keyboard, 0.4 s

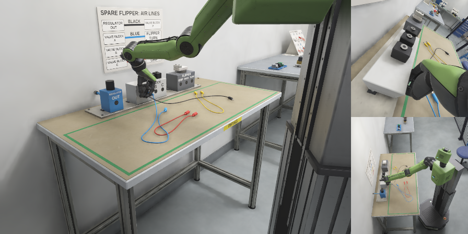R -157 337 1141, -21 97 -8, 75 21 62, 6, tips 13 38 124, 24 59 126, 6 59 125, -10 44 56. Base. Camera 1245, 0 37 93, 100 1 0

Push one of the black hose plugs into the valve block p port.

> d8 f2 s3 l1 x6
